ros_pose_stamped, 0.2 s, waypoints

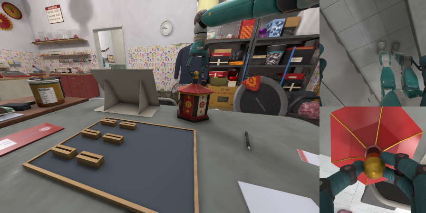R 440 -624 243, 0 0 -100, 63 78 0, 20, tips 0 -19 145, 12 18 146, -12 18 146. L 426 236 332, 0 0 -100, 0 -100 0, 126, tips 0 75 145, 12 -74 147, -12 -74 147. Base. Head -46 20. Camera 168 -67 272, 66 -67 -34, -72 -70 0
right_pose: {position: {x: 0.4400, y: -0.6245, z: 0.2426}, orientation: {x: -0.334, y: -0.942, z: 0.001, w: 0.001}}
right_gripper: {position: 0.0199}
right_thumb: {thumb_x: 0.0000, thumb_y: -0.0193, thumb_z: 0.1454}
right_index: {index_x: 0.0115, index_y: 0.0176, index_z: 0.1459}
right_middle: {middle_x: -0.0115, middle_y: 0.0180, middle_z: 0.1458}
left_pose: {position: {x: 0.4260, y: 0.2362, z: 0.3323}, orientation: {x: 1.000, y: 0.000, z: 0.000, w: 0.001}}
left_gripper: {position: 0.1261}
left_thumb: {thumb_x: 0.0000, thumb_y: 0.0751, thumb_z: 0.1454}
left_index: {index_x: 0.0115, index_y: -0.0741, index_z: 0.1465}
left_middle: {middle_x: -0.0115, middle_y: -0.0741, middle_z: 0.1465}
base: {forward: 0.0000, left: 0.0000, turn_left: 0.000}
head: {pan: -0.799, tilt: 0.347}

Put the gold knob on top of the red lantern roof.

right_pose: {position: {x: 0.4400, y: -0.6244, z: 0.2429}, orientation: {x: -0.552, y: -0.834, z: 0.000, w: 0.001}}
right_gripper: {position: 0.0050}
right_thumb: {thumb_x: 0.0000, thumb_y: -0.0073, thumb_z: 0.1408}
right_index: {index_x: 0.0115, index_y: 0.0087, index_z: 0.1430}
right_middle: {middle_x: -0.0115, middle_y: 0.0103, middle_z: 0.1433}
left_pose: {position: {x: 0.4261, y: 0.2361, z: 0.3320}, orientation: {x: 1.000, y: 0.000, z: 0.000, w: 0.001}}
base: {forward: 0.0001, left: -0.0001, turn_left: 0.000}
